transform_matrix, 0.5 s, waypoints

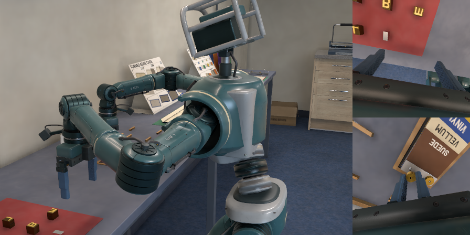R 496 -81 48, -1 0 -100, -71 71 1, 20. L 311 388 116, 0 0 -100, -2 -100 0, 109. Base. Camera -267 1193 557, 35 -90 -26, -93 -36 0
right matrix: -0.706 -0.708 -0.007 0.496 -0.708 0.706 0.001 -0.081 0.004 0.006 -1.000 0.048; gripper: 0.020
left matrix: 1.000 -0.023 0.004 0.311 -0.023 -1.000 0.001 0.388 0.004 -0.001 -1.000 0.116; gripper: 0.109
base: 0.000 0.000 0.000

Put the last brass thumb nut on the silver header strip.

right matrix: -0.707 -0.707 -0.008 0.488 -0.707 0.707 0.000 -0.089 0.005 0.006 -1.000 0.042; gripper: 0.010
left matrix: 1.000 -0.014 0.017 0.311 -0.014 -1.000 0.006 0.388 0.017 -0.007 -1.000 0.115
